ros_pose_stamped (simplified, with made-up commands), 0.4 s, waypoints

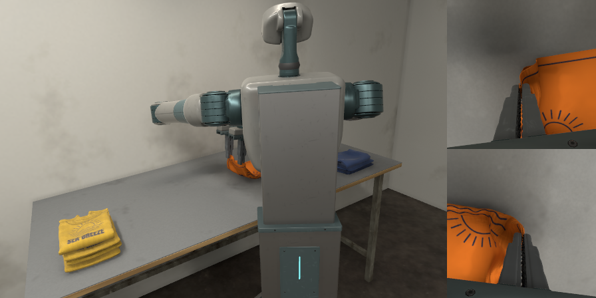R 397 187 106, -6 12 -99, -59 80 13, 3. L 530 254 88, -9 9 -99, 59 -80 -13, 4. Base. Camera -946 118 665, 93 10 -34, 8 -99 -8
right_pose: {position: {x: 0.3969, y: 0.1873, z: 0.1061}, orientation: {x: 0.310, y: -0.948, z: -0.067, w: 0.011}}
right_gripper: {position: 0.0027}
left_pose: {position: {x: 0.5299, y: 0.2545, z: 0.0877}, orientation: {x: -0.947, y: -0.313, z: 0.031, w: 0.057}}
left_gripper: {position: 0.0038}
base: {forward: 0.0000, left: 0.0000, turn_left: 0.000}

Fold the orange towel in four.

right_pose: {position: {x: 0.4281, y: 0.1445, z: 0.1260}, orientation: {x: 0.309, y: -0.944, z: -0.115, w: 0.020}}
right_gripper: {position: 0.0051}
left_pose: {position: {x: 0.5544, y: 0.2237, z: 0.0995}, orientation: {x: -0.943, y: -0.312, z: 0.054, w: 0.103}}
left_gripper: {position: 0.0003}
base: {forward: -0.0001, left: 0.0000, turn_left: 0.000}
